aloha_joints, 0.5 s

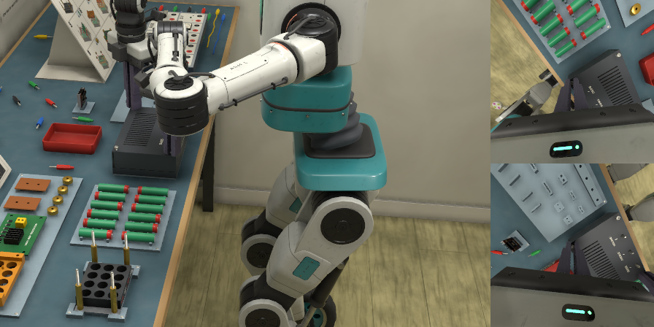R joints 91 21 -97 98 90 -84 34, 433 -49 78, 0 0 -100, -69 73 0, 8. L joints 83 46 -90 131 84 -90 -34, 325 151 78, 0 0 -100, 88 -48 0, 8. Torso joints 342. Base. Camera 178 1660 984, -1 -85 -53, -100 -1 4
[1.457, 0.796, -1.564, 2.279, 1.466, -1.565, -0.586, 0.06, 1.588, 0.367, -1.685, 1.710, 1.572, -1.466, 0.586, 0.06, 0.342, 0.000, 0.000, 0.000]

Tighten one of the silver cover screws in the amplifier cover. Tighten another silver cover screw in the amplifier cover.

[1.478, 0.791, -1.593, 2.279, 1.466, -1.549, -1.707, 0.00, 1.574, 0.368, -1.673, 1.705, 1.562, -1.472, 1.707, 0.00, 0.343, 0.000, 0.000, 0.000]
